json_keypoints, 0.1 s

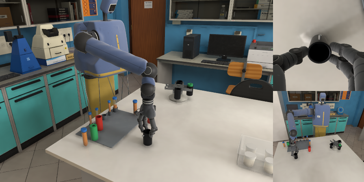R 964 -348 987, -1 0 -100, -98 17 1, 45, tips 0 -34 176, 15 33 178, -15 33 178. Base. Camera 1724 -1063 1666, -71 59 -38, 65 76 -2
{"arm": {"points": [964.9, -348.4, 1107.1, 996.0, -353.8, 986.9, 932.3, -342.6, 987.3], "thumb": [0.0, -33.8, 175.8], "index": [15.2, 33.2, 177.6], "middle": [-15.2, 33.4, 177.8]}, "base": [0.0, 0.0, 0.000]}

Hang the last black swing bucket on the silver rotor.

{"arm": {"points": [964.6, -348.2, 1118.0, 988.4, -352.3, 997.9, 939.5, -343.7, 998.2], "thumb": [0.0, -8.8, 167.8], "index": [15.2, 14.2, 172.6], "middle": [-15.2, 13.4, 172.7]}}
